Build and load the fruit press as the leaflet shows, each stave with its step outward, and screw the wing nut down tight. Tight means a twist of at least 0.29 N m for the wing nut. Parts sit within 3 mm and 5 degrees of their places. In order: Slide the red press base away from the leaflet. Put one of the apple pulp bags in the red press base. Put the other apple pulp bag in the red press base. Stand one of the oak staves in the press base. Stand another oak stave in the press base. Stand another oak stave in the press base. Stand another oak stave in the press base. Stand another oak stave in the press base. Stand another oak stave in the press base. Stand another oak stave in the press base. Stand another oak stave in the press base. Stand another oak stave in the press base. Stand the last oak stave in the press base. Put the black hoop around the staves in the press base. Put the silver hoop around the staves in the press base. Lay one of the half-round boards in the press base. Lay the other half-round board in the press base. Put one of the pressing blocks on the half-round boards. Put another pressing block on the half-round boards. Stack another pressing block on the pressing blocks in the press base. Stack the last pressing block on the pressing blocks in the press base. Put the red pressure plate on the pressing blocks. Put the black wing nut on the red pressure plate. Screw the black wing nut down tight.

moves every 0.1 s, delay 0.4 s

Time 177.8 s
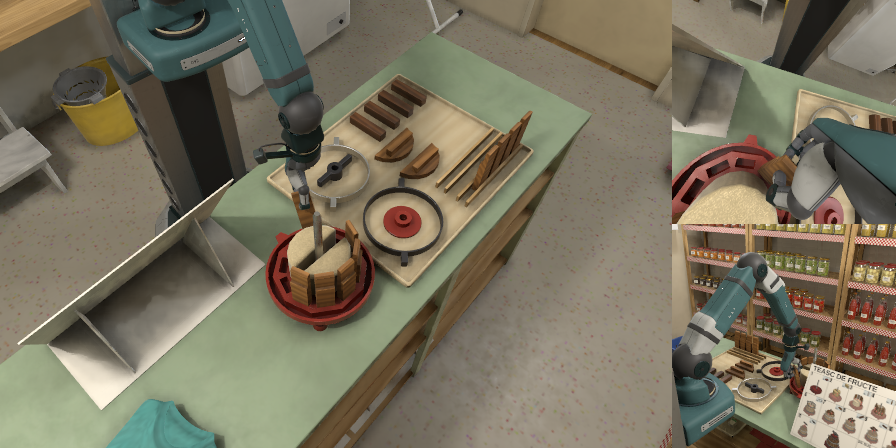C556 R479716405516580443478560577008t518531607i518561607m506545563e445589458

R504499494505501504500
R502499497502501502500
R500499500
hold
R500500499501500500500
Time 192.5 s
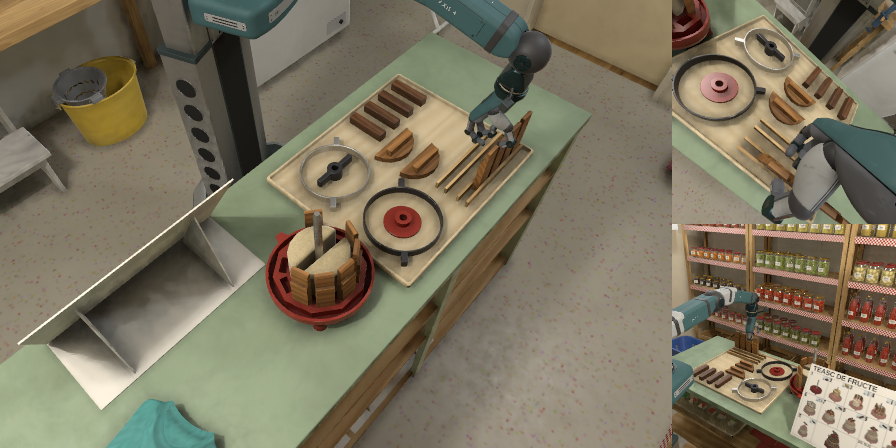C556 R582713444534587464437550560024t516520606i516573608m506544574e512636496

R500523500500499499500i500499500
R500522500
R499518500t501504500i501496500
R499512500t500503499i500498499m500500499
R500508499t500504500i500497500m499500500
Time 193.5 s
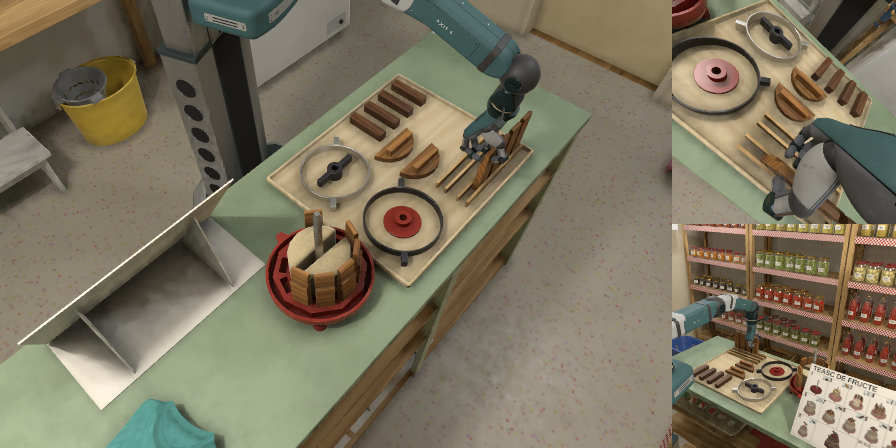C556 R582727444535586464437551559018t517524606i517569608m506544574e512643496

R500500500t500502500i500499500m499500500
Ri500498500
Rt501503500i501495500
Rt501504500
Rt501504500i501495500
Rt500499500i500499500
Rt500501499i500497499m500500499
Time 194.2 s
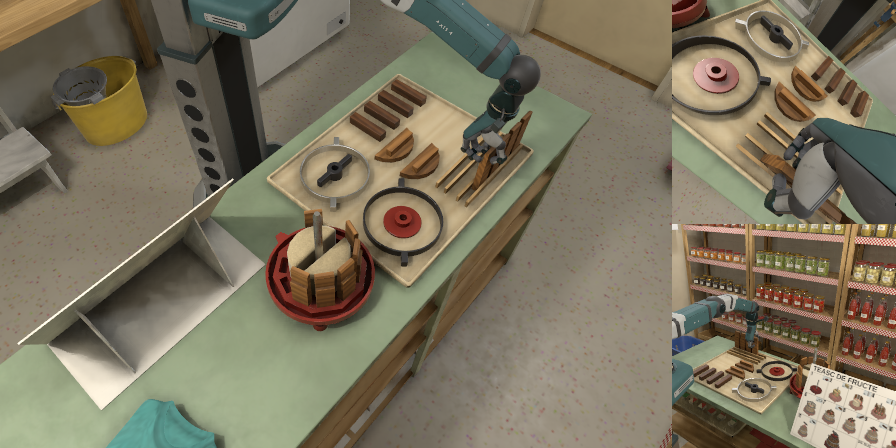C556 R582727444535586464437551559013t517527606i517566608m506543574e512643496

Rt500504498i500495497m501500497
hold
Rt500505498i501494498m500500497
Rm500500497
Rm500500497
Rm500500497
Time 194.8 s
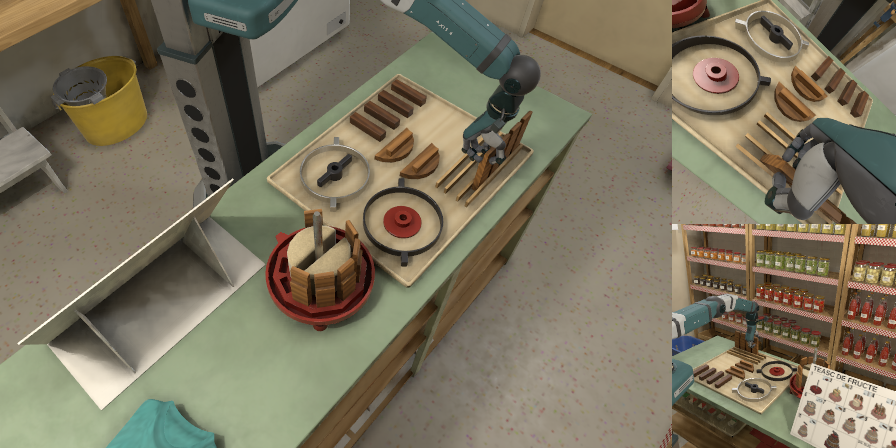C556 R582727444535586464437551559010t517529606i518563608m506543572e512643496

R498500497500501500500
R493500492500502500500m500500497
R490499490499503499500
R490497493498502498500m500500497
R491495499498501497500
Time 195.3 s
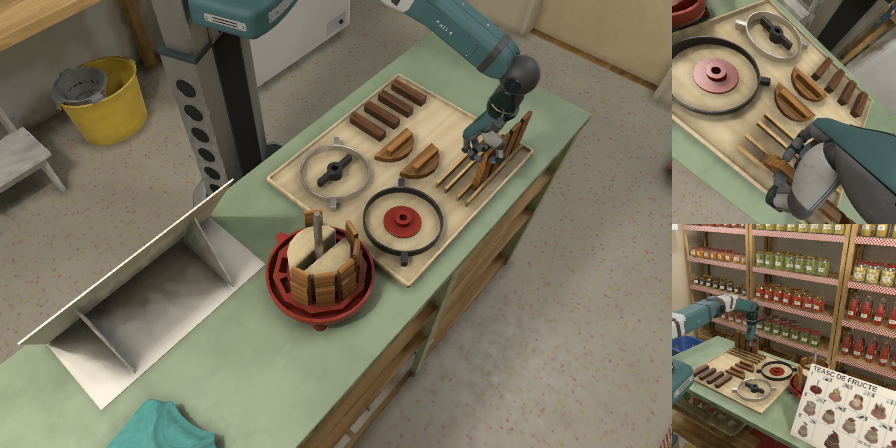C556 R582727444535586464437550559009t517529607i518563608m506544567e512643496

R491492502
R492490503500501500500m500501499
R494489502501501502500
R497487501502501503500
R499482500
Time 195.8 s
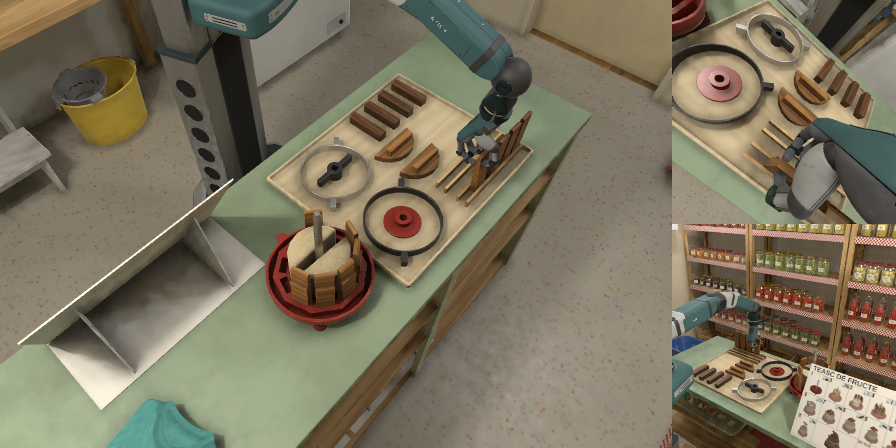C556 R577725442536585461440553560009t518530607i518563608m506544564e510632495

R498477499500504501500
R495470498499510501500
R489470497498519501500
R481476496497528501500
R477485495497534502500
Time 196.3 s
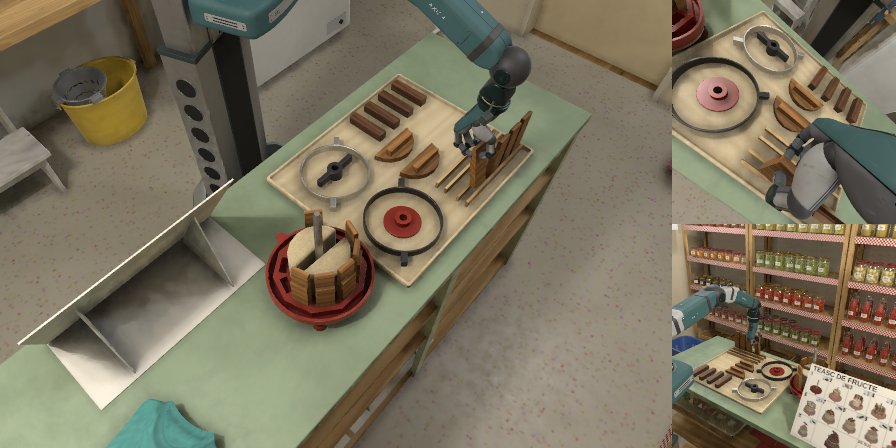C556 R575718442533586462440551562008t518530606i518561608m506545563e509628495

R477491494497536502500
R479496494497536502500
R478497493497536502500
R477497493497536502500
R477497491497537502500
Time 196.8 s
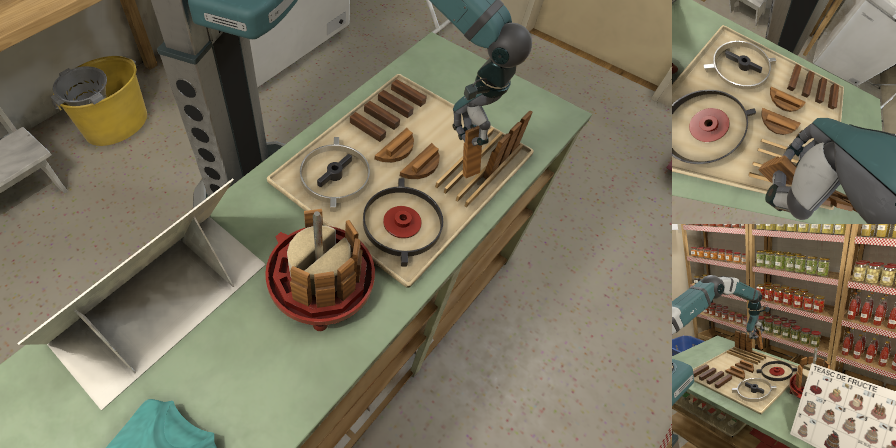C556 R566706440512585448470553580008t518530606i518561608m506545563e504617495

R478497491497537502500
R478497491497536502500
R478497491497536502500
R477498490497536501500
R477499490498536501500
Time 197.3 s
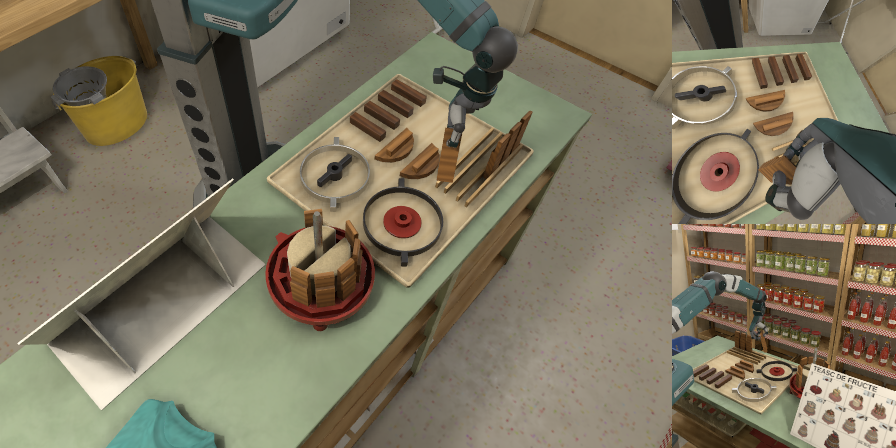C556 R553704436474582448522557579008t518530606i518561608m506545563e500614492

R478499490498536502500
R478499491498536502500
R477498490498536501500
R477497490497536501500
R477497489498536501500
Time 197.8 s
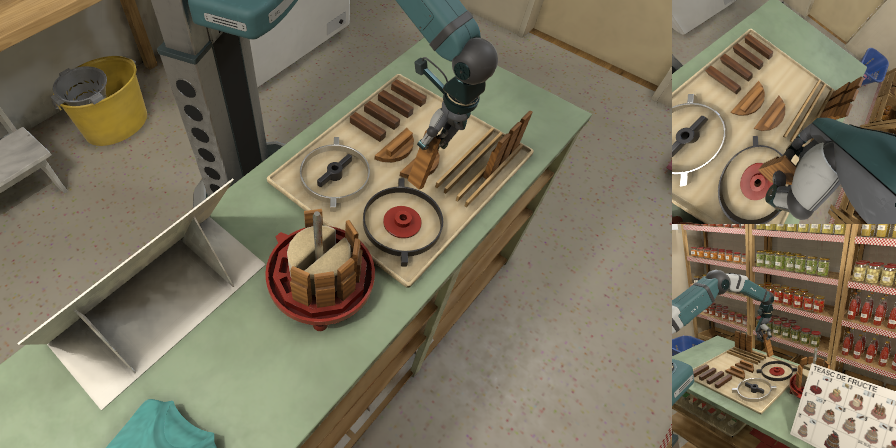C556 R540703432445579472563561548008t518530606i518561608m506545563e494612488

R477498489498537501500
R477499489498537501500
R477499489498536501500
R477499489499536501500
R477498490499536502500
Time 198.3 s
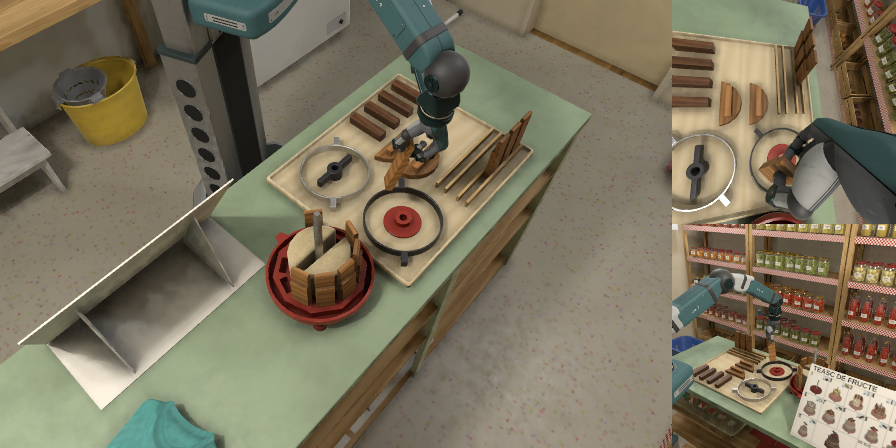C556 R528702428436577509577564498008t518530606i518561608m506545563e487609484

R476497491499536501500
R475496491498536501500
R474496492498536501500
R474497492499536501500
R474497493499536501500
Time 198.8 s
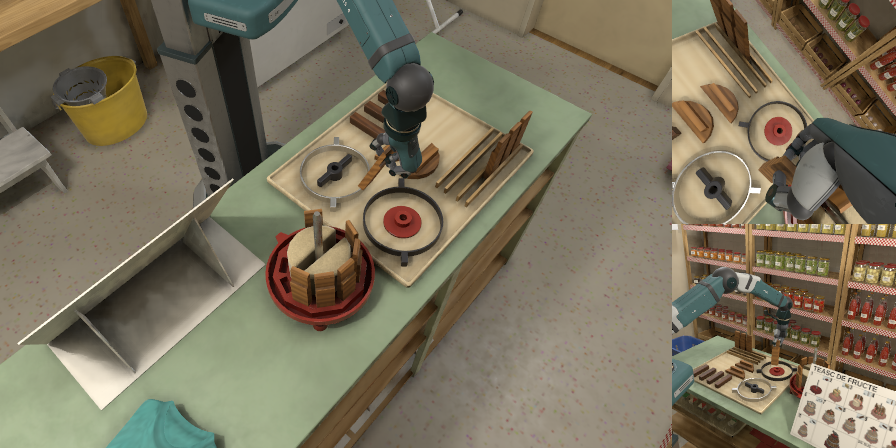C556 R517702424452576544557565451008t518530606i518561608m506545563e479606480

R474498493499536501500
R474497494499536501500
R474498494499536501500
R474499495499536501500
R474499495499536501500
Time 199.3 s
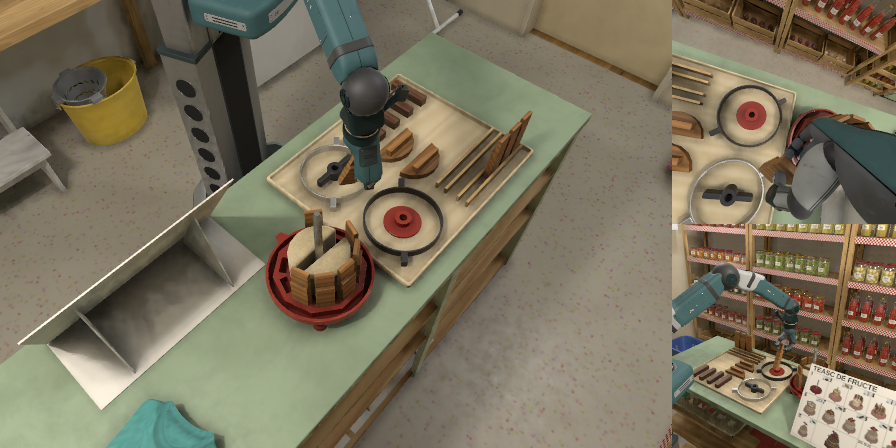C556 R505700420487577563514564425008t518530606i518561608m506545563e470600480

R475498495499536501500
R474498496499536501500
R474498496499536501500
R473498496499537501500
R474498495499536501500t499504497
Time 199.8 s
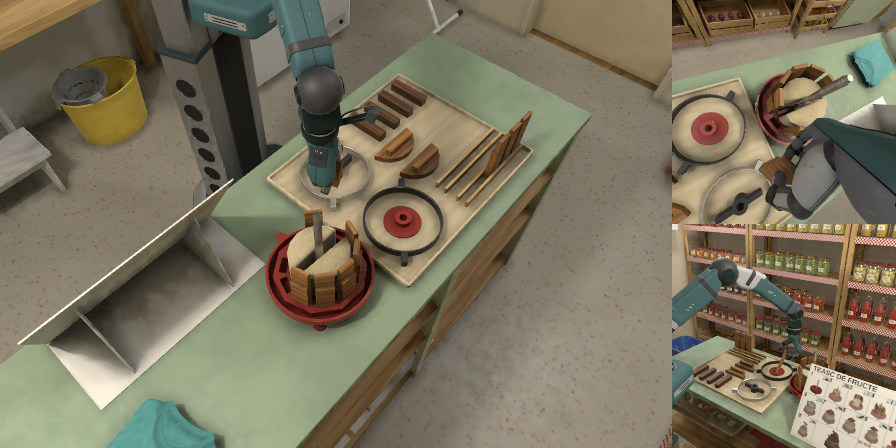C556 R493699417526578557464562431008t518530606i518561608m506545563e461594481

R475498496499536501500
R476498496499536501500
R477499496499536501500
R478500496499536501500
R479501495499537501500
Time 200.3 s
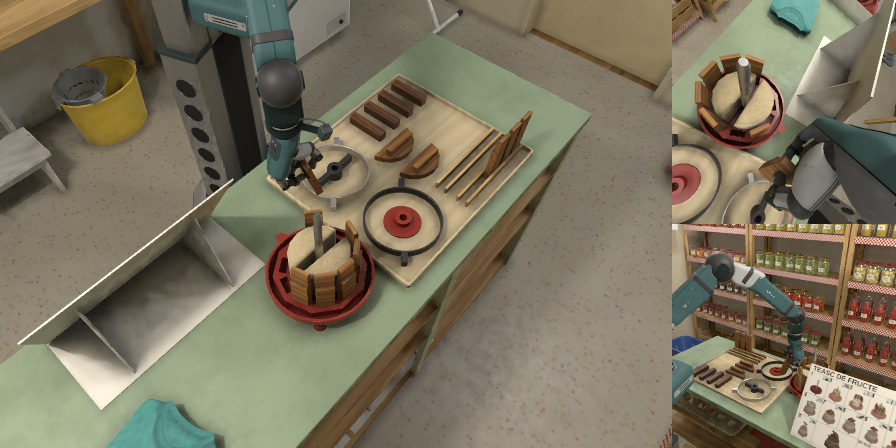C556 R480699413553579529428561466008t518530606i518561608m506545563e454590484

R479501494499537501500
R481505491499536500500
R484510486499535500500
R491517483499529500500
R500524483499520500500
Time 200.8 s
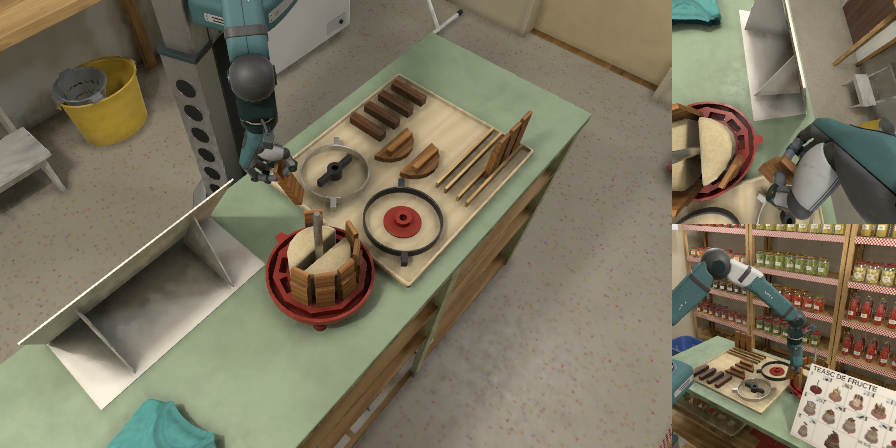C556 R469698409559580489422560516008t518531606i518561608m506545563e450587485

R506525487500510500500
R508521490500503500500
R506514494
R503507498
hold
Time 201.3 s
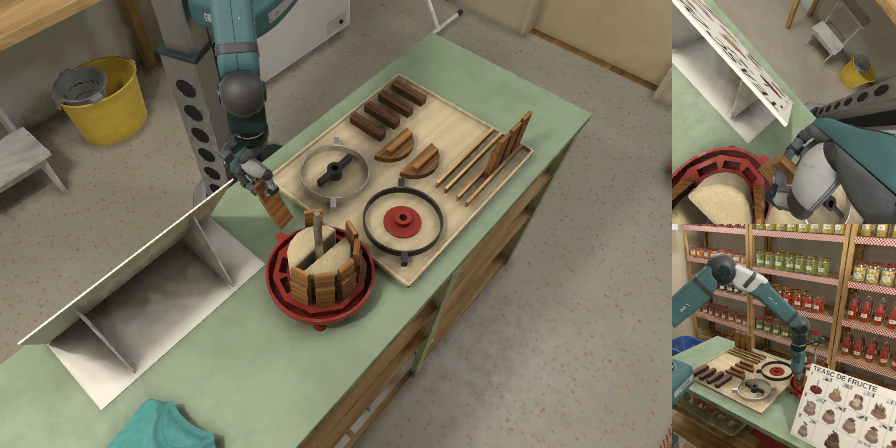C556 R463707401546580461439560551008t518531606i518561608m506545563e450594478

hold
R503502496500499500500
R506505491501499500500
R507507489
R507507489501499500500
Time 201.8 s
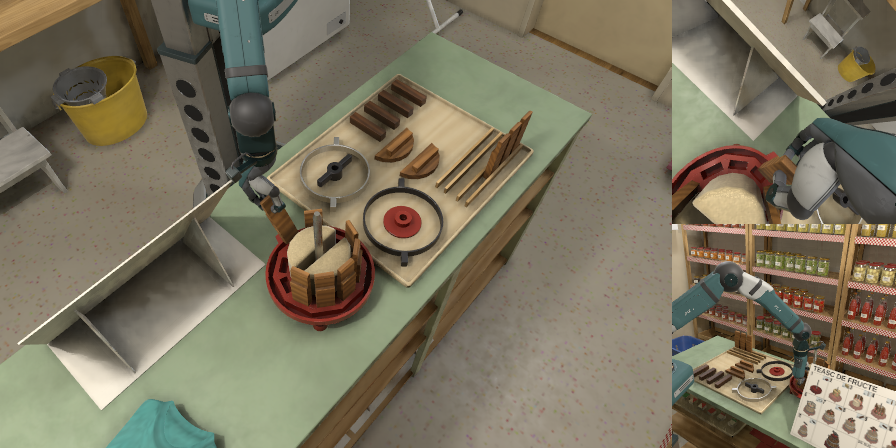C556 R465712399546580461439560551008t518531606i518561608m506545563e451597476

R505508494
R502508497
R500505500
hold
hold
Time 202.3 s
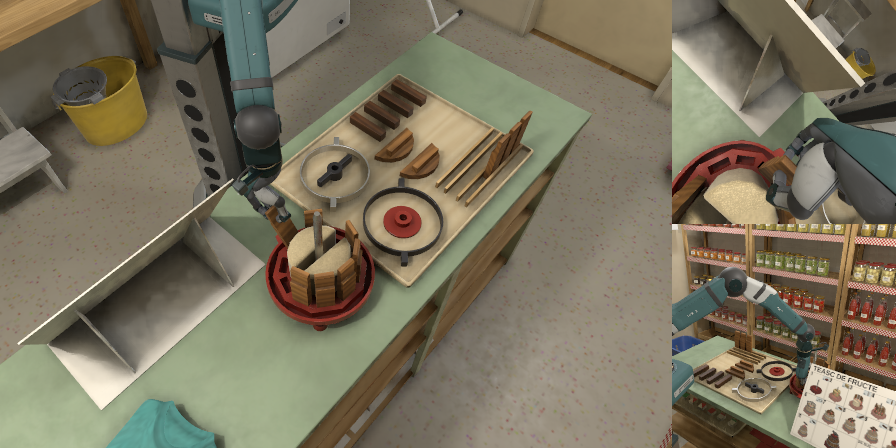C556 R468715395547580463438559551008t518531606i518561608m506545563e453603472

hold
R501501499
R502502499
hold
hold
hold
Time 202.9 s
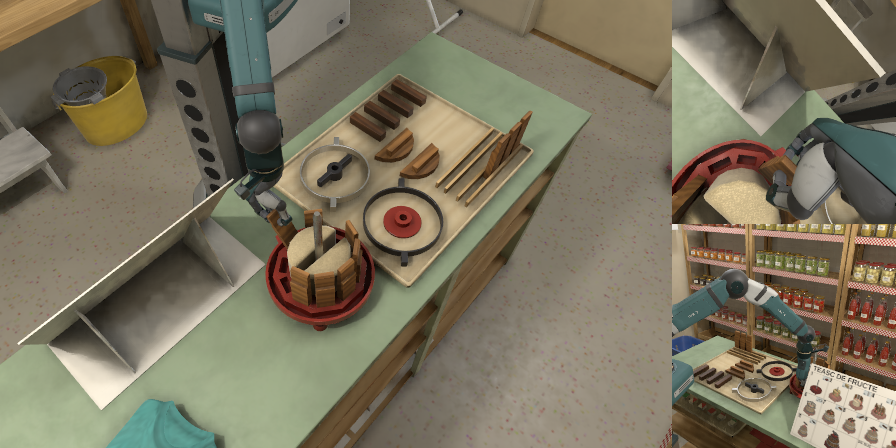C556 R469716394547580463438560551008t518531606i518561608m506545563e453604472

R498500498
R496499498
R495500500
R495501503
R496501503
hold
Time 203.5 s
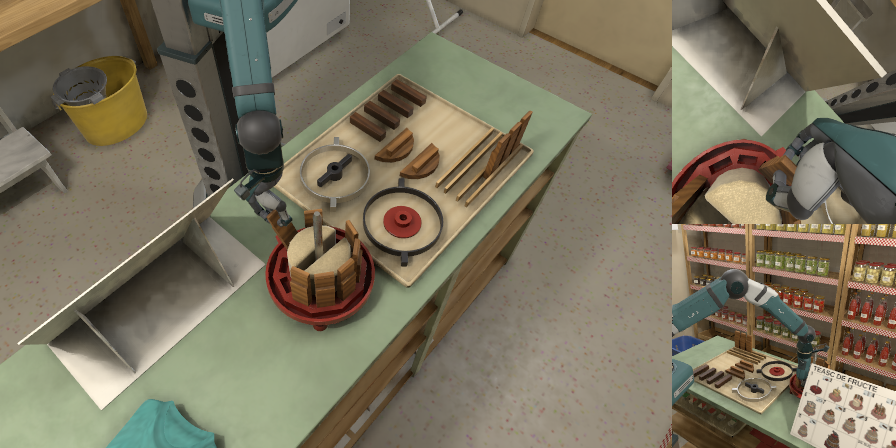C556 R468716394547580463438559551008t518531606i518561608m506545563e453604472

R500501499
R502503498
hold
hold
R501501500
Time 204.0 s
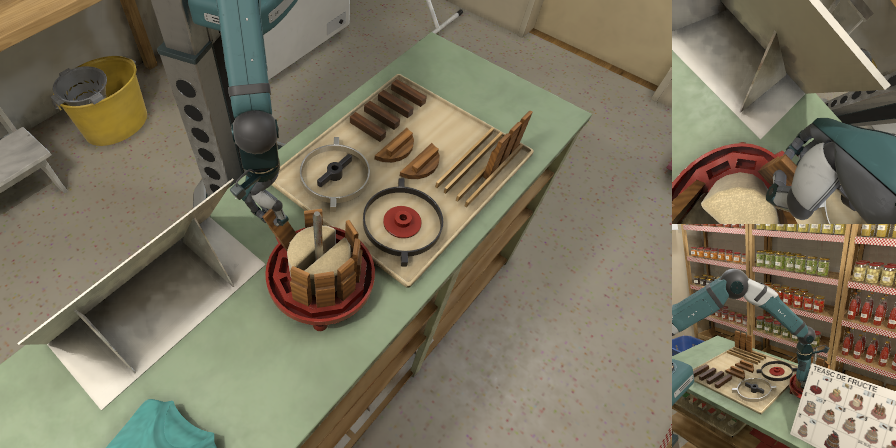C556 R467717395547580463438560551008t518531606i518561608m506545563e452604472

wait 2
R505501500499503500500
R509501500498506500500
R511502500498507500500
R512503500499507500500
R512504500500505500500
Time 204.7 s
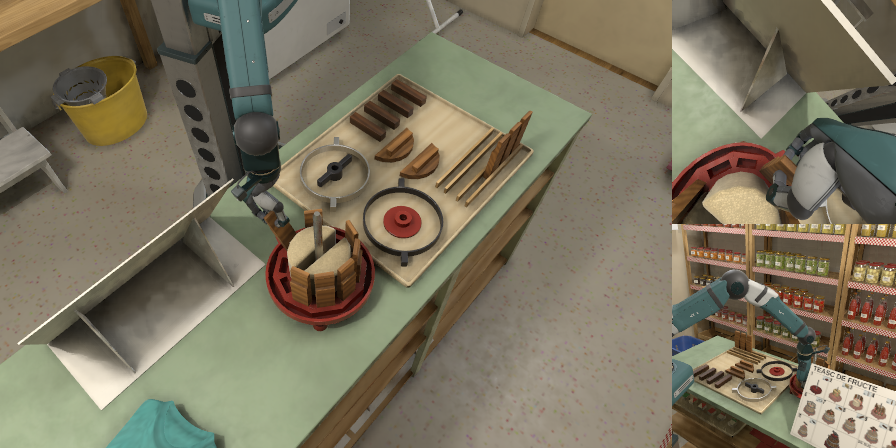C556 R467717394546580462439560552008t518531606i518561607m506545563e453604472

R512505499501503500500
R510507497503501501500
R508507494504501501500
R507507493504500501500
R506506495504500501500
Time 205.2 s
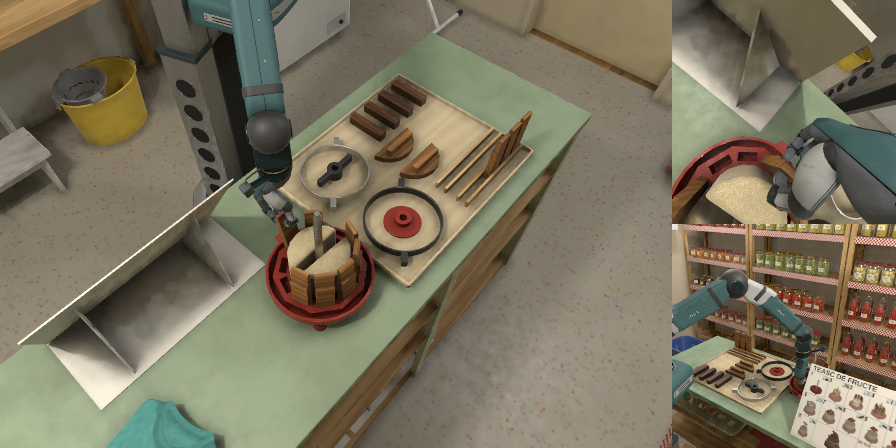C556 R472718394542580457444560557009t516530607i518563607m506545563e456605472

R504504497
Rt500506496i500495501
hold
hold
R500500500500500500500
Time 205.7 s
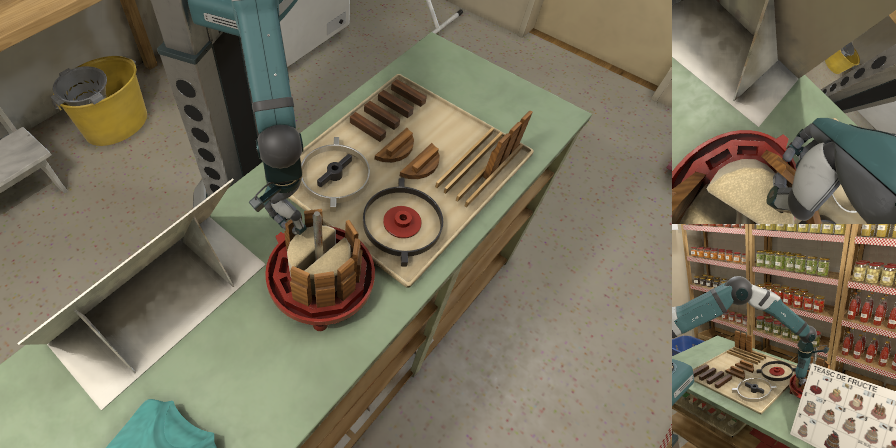C556 R475721393541584463443554562010t516529608i518563606m506545563e458611468

hold
hold
hold
Rt502506496i501496500
Rt501503498i500498500
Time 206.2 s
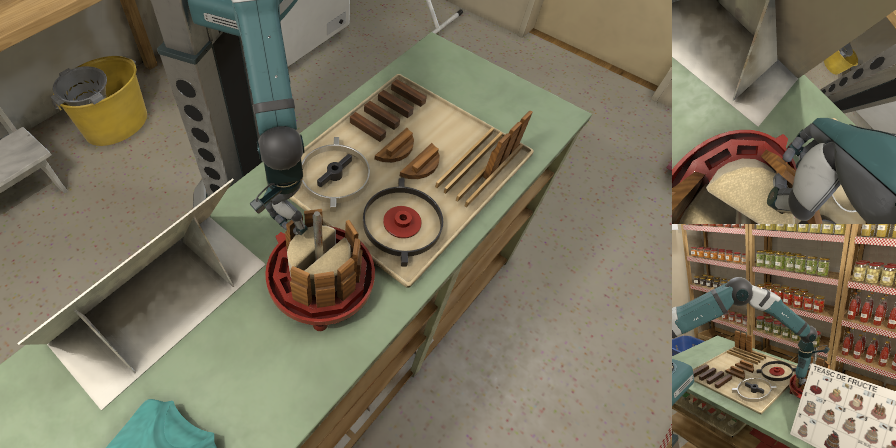C556 R475721393540584464443554562010t515529608i518563607m506545563e458611468

Rt500499500i500501500
Rt499497500i499502500
Ri499502500
hold
R500500500i500501500m500500502
R500494499t501501499m500499506
R500486498t502501499
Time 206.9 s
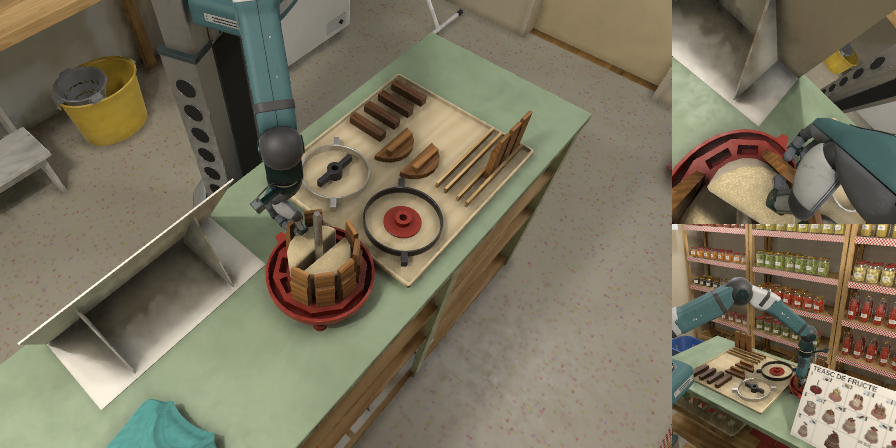C556 R475721393541584464443554562014t515526608i518565607m506545563e458611468

R500474500499498500500m500500506
R499465504500495499500i500501500m500500505
R504464510500485499500m500500504
R512469513501474498500m500500503
R520478514501467498500
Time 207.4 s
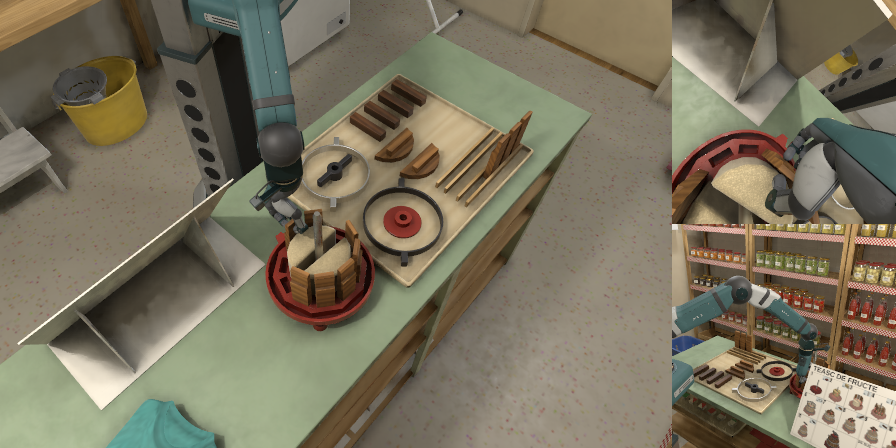C556 R475715392541584463443555561014t517527607i518566607m506544569e457608470

R523487512501464498500
R523494511501463498500
R522497509501464498500
R523498509501464498500
R523498509501464497500
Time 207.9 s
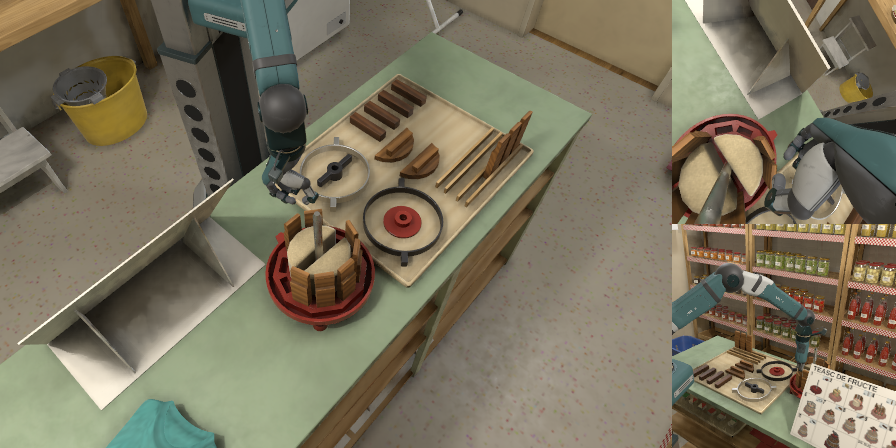C556 R483702399555582486424557531014t517527607i518567607m506544574e458599476

R523499509500464497500
R523499508500464497500
R524500508501464498500
R525500508501464498500
R526499508501464498500
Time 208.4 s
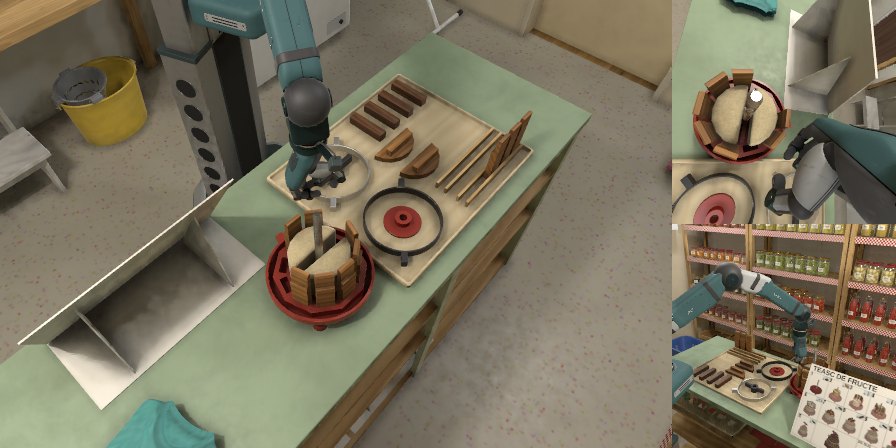C556 R495700406555580524422560480014t517527607i518567607m506544574e463600477

R526499509501464498500t500499499i499501500
R526500510501464498500
R526500511501464498500t500499500
R526500511501464498500i500501500
R526499511501464498500t500499500i500501500
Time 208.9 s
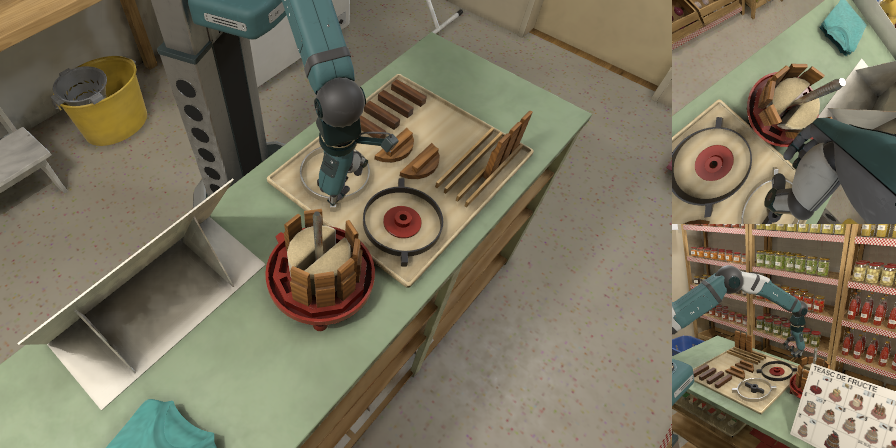C556 R507700411532577555452564439014t517527607i517567607m506544574e469604476

R525500510501464498500
R524500510501464498500t500499500i500501500
R524501511501464498500
R525500512501465498500t500499500i500501500
R525500512501465498500
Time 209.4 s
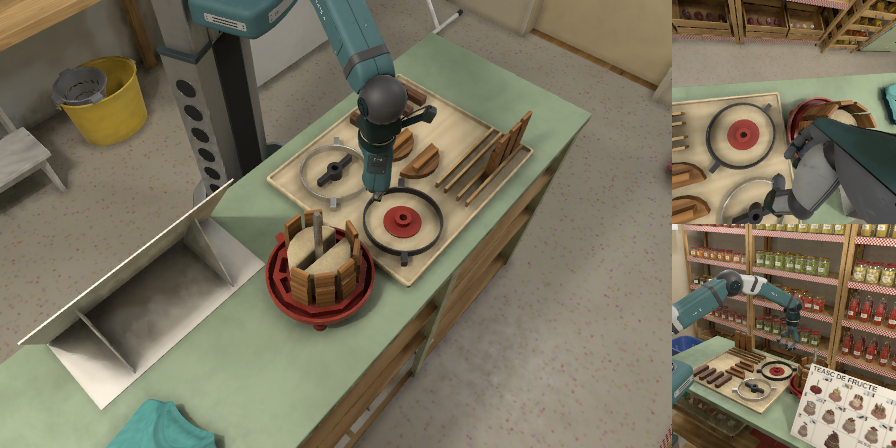C556 R519700417494575566501566425016t517525606i517568607m506544574e478609477

R524499512501464498500t500499500i500501500
R524499512501464498500
R524499512501464498500t500499500i500501500
R523499513502464498500
R523499514502464498500t500499500i500502500
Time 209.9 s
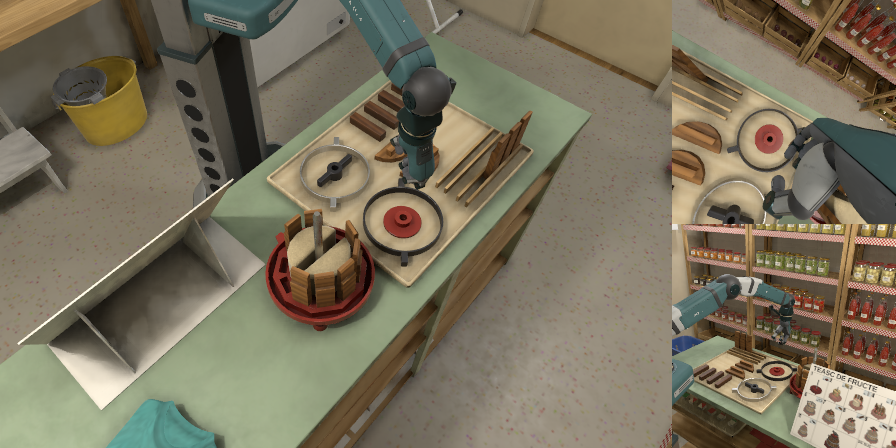C556 R530700423458575552548566442018t517524606i517570607m506544574e486615479

R523499514502464498500
R522499514502464498500t499498500
R522500513502464498500
R521500513502465498500i499501500
R521500514502465498500
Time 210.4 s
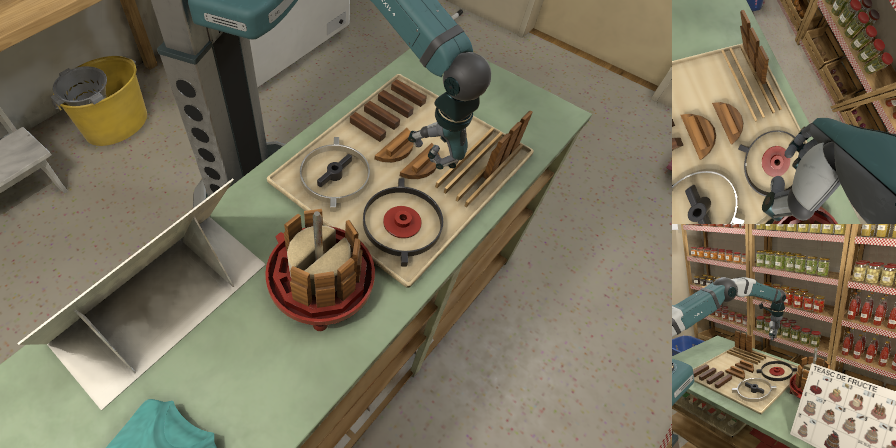C556 R542699428437576519574565485021t517523606i517572607m506544574e495619483

R521499516502464498500t500499500
R521498516502464498500
R521499515502464498500i500501500
R520499513502464499500
R520499512502464499500
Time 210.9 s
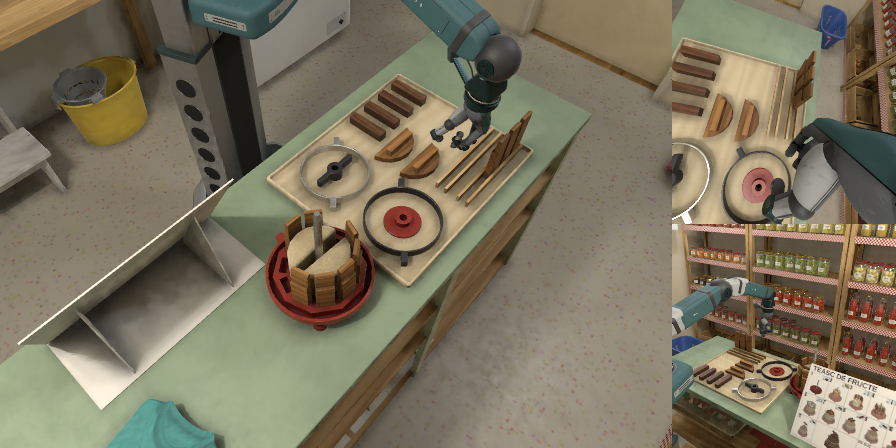C556 R553699434440578480570563535023t516521606i517573607m506544574e501621489

R520499513502464498500
R521499513502464498500
R521499513502464498500
R521500512502464499500
R520500512502464499500
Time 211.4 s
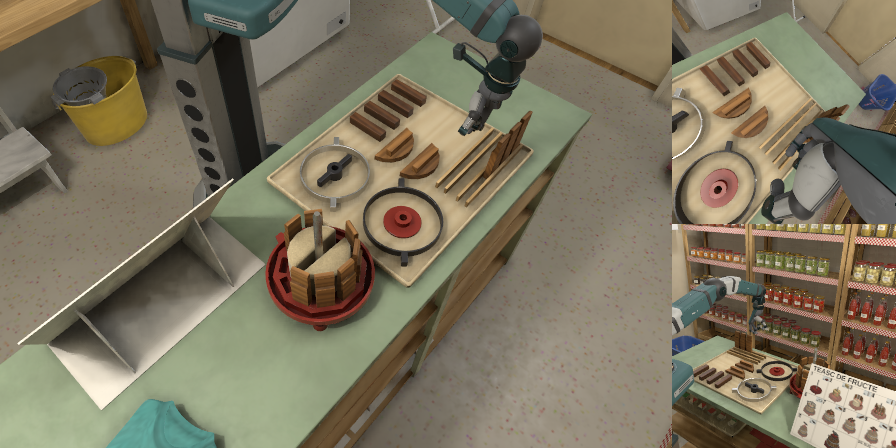C556 R565699440466580451535559573024t516520606i516574608m506544574e506622495

R519500512502464499500
R519500512502464498500
R520502511502464498500
R522506511502464499500
R523512510502464499500
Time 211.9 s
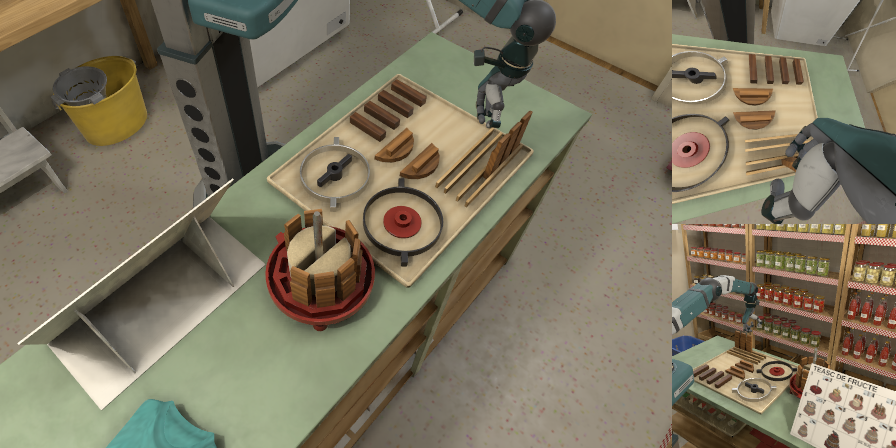C556 R577699446503583444485556582024t516520606i516574608m506544574e510623499

R519520509502470499500
R512528507501478499500
R506529504501488499500
R502524500
R500515499500499500500
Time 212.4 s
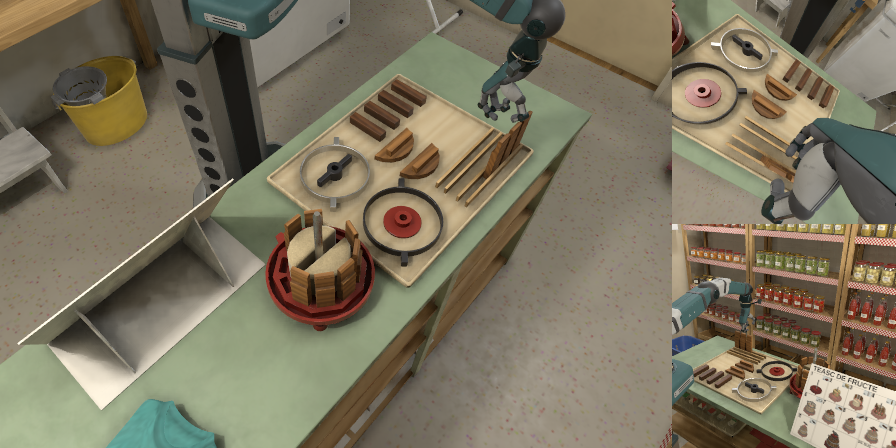C556 R589703452536584460441554560024t516520606i516574608m506544574e513629502

hold
hold
hold
R500508500
R499518500
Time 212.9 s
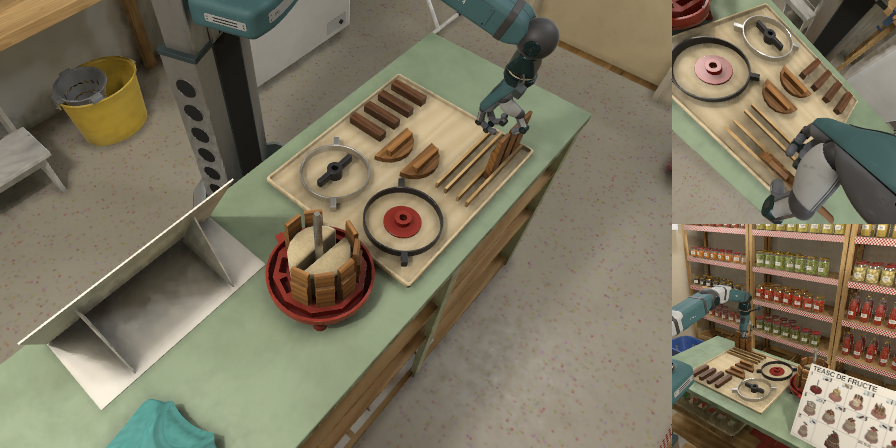C556 R590714453540584465435553554024t516520606i516574608m506544574e515635502

R499525500
R499527501t501504500i501495500
R500522501t500502500i500498500
R500515501t500504500i500497500
R500507500t500501500
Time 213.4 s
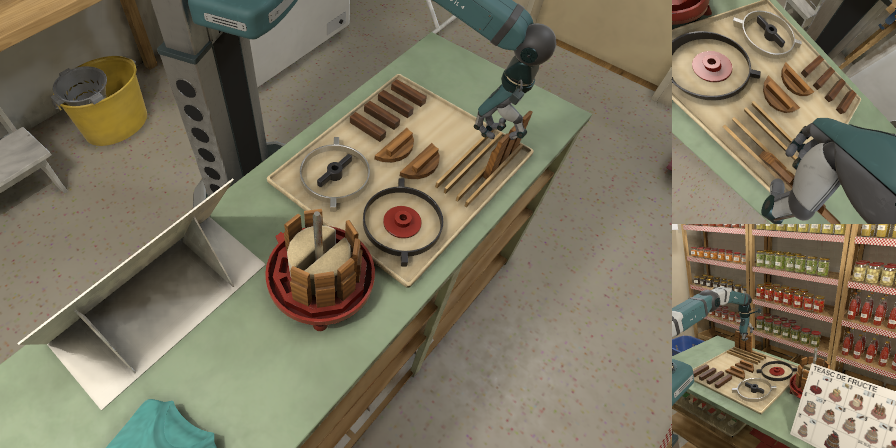C556 R590720453540584465435553554024t516520606i516574608m506544574e515638501

Rt500502500
Rt500500499i500498500
Rt500503500i500497500
R501500499t500501500i500498500
Rt501502500i500498500
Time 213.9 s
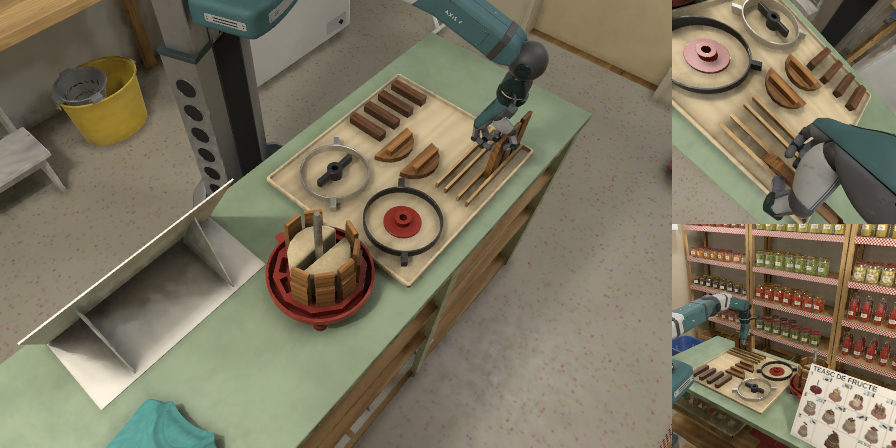C556 R590727454540584465435554554018t517524606i517570607m506544574e516643501

hold
hold
Rt500501500i500498500
Rt500503500i500495500
Rt500504500i501495500
Rt500504500i500495500
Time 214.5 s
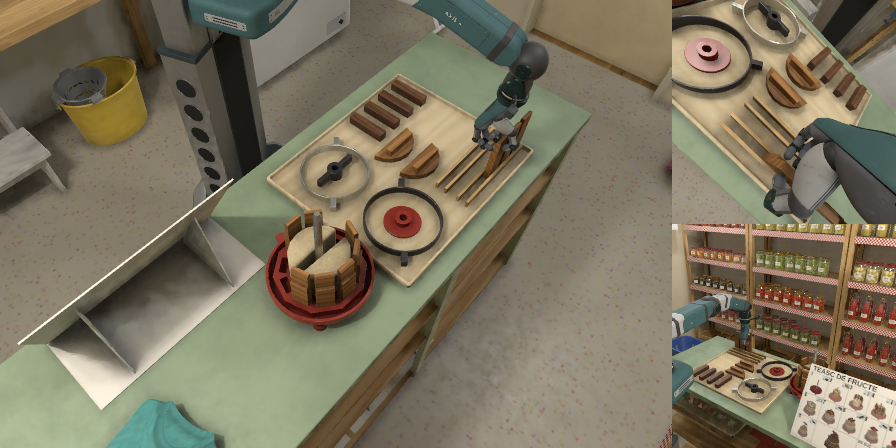C556 R590727453540584465435554554014t517527606i517567608m506544574e516644501

Rt500501500i500499499
Rt500503498i501497497m500500497
Rt500504497i501496497
Rm500500497
Rt501504499i501494499m500500497
Rm500500497
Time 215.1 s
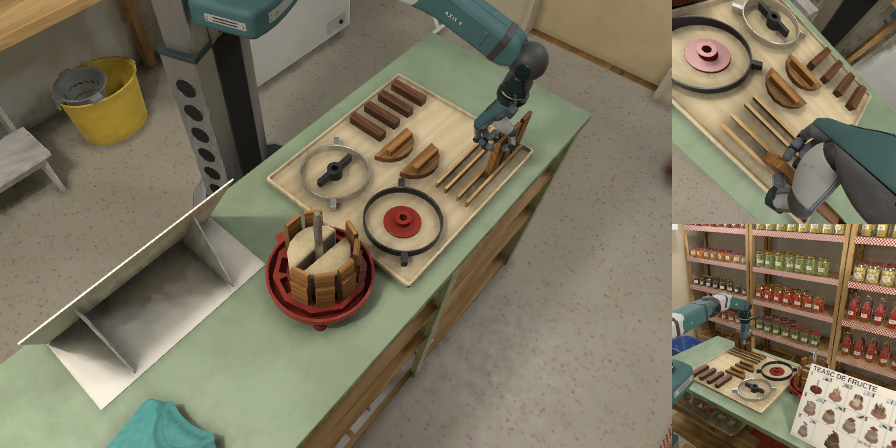C556 R590726453540584465435554554011t517528607i518564608m506544574e516644501

Rm500500497
hold
Rt500505498m500500497
R499499500
R497497501499500498500m500500497
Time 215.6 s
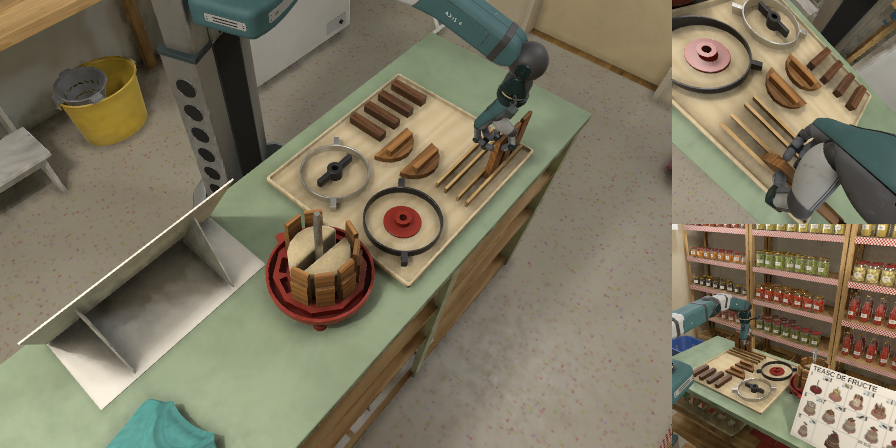C556 R590726453540585465435553554010t518529607i518563608m507544569e516644501

R494494503
R492492505
R492491505501500501500m500501498
R492492503501500502500
R494490501t500505498i500495498m500501499
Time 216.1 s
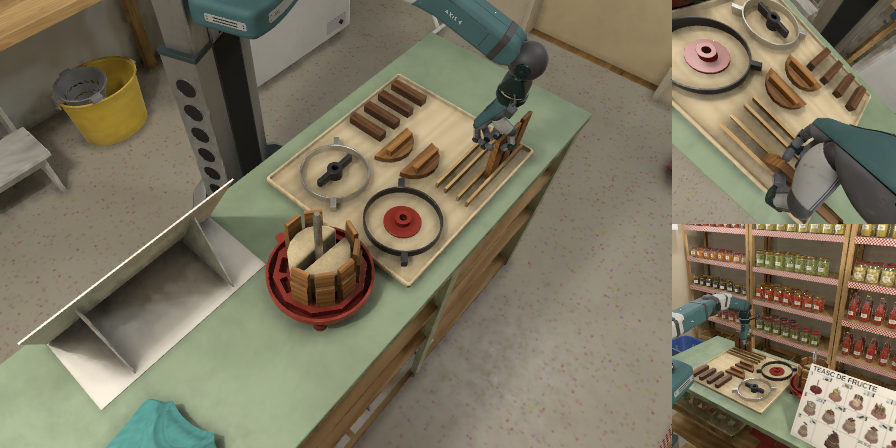C556 R590726454541584464435555553010t518529607i518563608m507544565e515637501

R496485500
R497479499500502500500
R497472499500505501500
R491469496500513501500
R480470492499523501500
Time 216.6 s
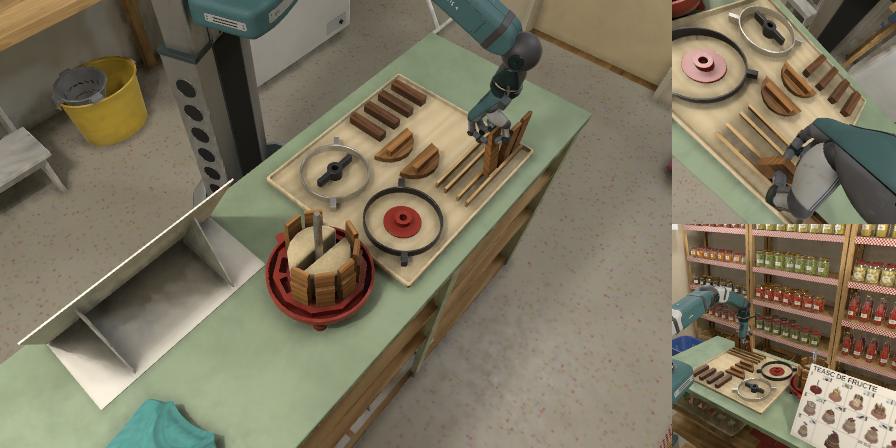C556 R586721455540584465435554554008t518530606i518561607m506545563e513629502

R471476488498531502500
R467484486498534502500
R467490484498536502500
R468492484498536502500
R468493484498536503500
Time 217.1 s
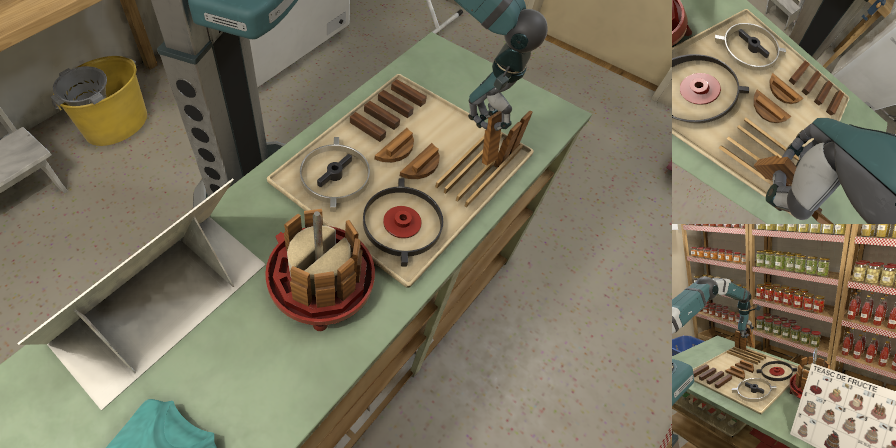C556 R580707453530584455449554567008t518530607i518561607m506546563e509617502

R468494486498536503500
R468495486498536503500
R468495486498536502500
R468495485498535502500
R468496485498535503500
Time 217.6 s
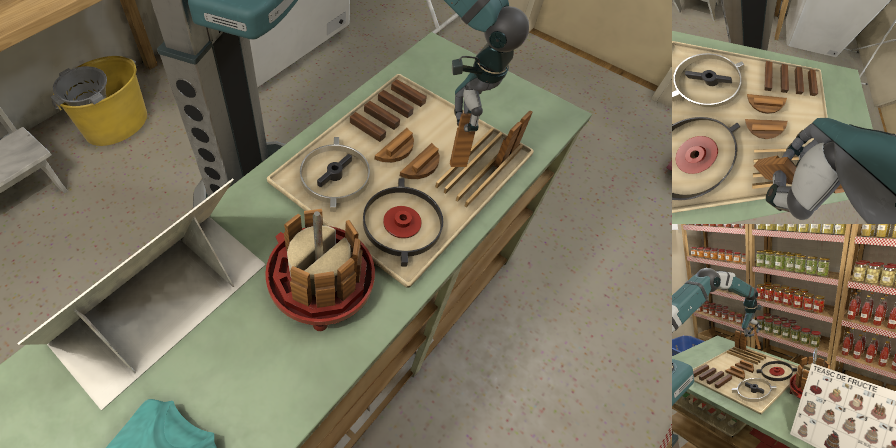C556 R561702444493583444496556583008t518530607i518561607m506546563e502610497

R468495484498536503500
R467494484498536503500
R467494483498536503500t500506497
R468495483498536503500
R469495483498535503500
